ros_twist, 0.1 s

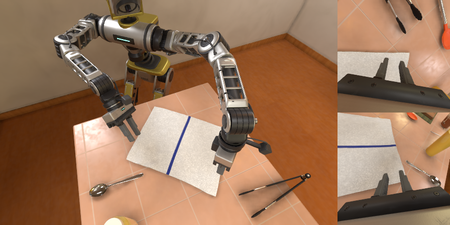R 516 266 81, 32 61 -72, 92 -3 38, 30. L 506 592 84, 18 10 -98, 97 -17 16, 30. Camera 728 503 628, -53 -23 -81, -38 92 -2

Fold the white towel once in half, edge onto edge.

right_twist: {linear: {x: -0.264, y: -0.037, z: -0.007}, angular: {x: -0.80, y: 0.17, z: 0.94}}
right_gripper: {position: 0.030}
left_twist: {linear: {x: -0.274, y: -0.016, z: -0.012}, angular: {x: -0.24, y: 0.44, z: -0.81}}
left_gripper: {position: 0.030}
